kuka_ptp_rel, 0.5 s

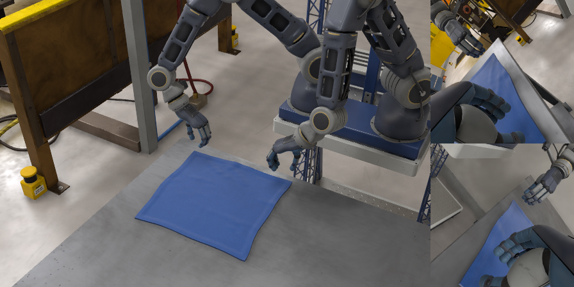R joints 54 41 10 107 22 62 -150, 506 -367 863, 0 1 -100, 0 100 1, 30, tips 13 18 104, 18 60 106, 4 61 105, -10 61 102. L joints -42 29 -22 140 104 41 -154, 489 -90 864, 0 0 -100, -18 98 0, 30, tips 13 -18 104, 18 -60 106, 3 -61 105, -10 -61 102. Torso joints 510. Camera 1534 368 1779, -67 -44 -60, -53 85 -2

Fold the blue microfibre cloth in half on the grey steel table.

R: PTP_REL {A1 -0.02, A2 5.50, A3 0.24, A4 -0.43, A5 -0.01, A6 -4.82, A7 -1.58}
R: GRIP(29.6)
L: PTP_REL {A1 0.86, A2 8.47, A3 0.73, A4 -0.21, A5 8.42, A6 4.49, A7 -9.86}
L: GRIP(29.6)
